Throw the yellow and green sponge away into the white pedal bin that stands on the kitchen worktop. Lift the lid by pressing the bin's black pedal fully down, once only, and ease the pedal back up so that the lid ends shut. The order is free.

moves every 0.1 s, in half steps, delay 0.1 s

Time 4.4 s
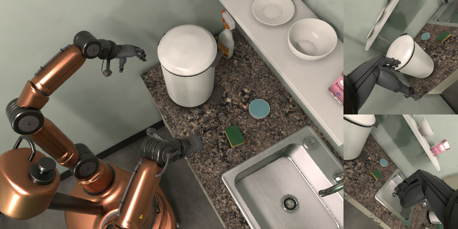C567 R495731312500600500588500547000t518537568i514541605m505536562r491534556e443699229 L441729394500600500412500453081t513510603i518411604m503411605r489410602e364700333

R500538500e500540500 L500538500e500540500
R499538499e500540500 L499538499e500540500
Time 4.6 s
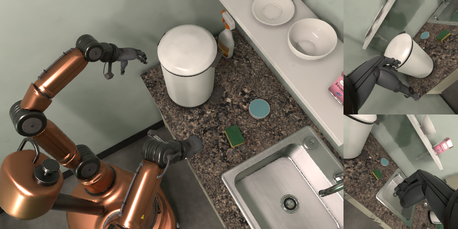C567 R495736312500600500588500547000t518537568i514541605m505536562r491534556e443703229 L441734394500600500412500453081t513510603i518411604m503411605r489410602e364705333

R499540499e500540500 L499540499e500540500
R500536500e500540500 L500536500e500540500
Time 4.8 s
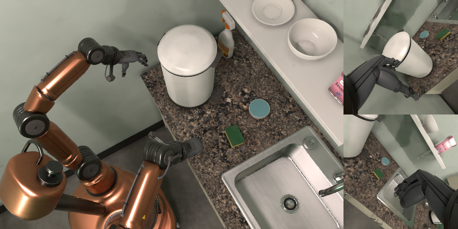C567 R494740312500600500588500547000t518537568i514541605m505536562r491534556e443708229 L441738394500600500412500453081t513510603i518411604m503411605r489410602e364709333

R500528500e500540503 L500528500e503540503
R500518500e500530503 L500518500e501530501
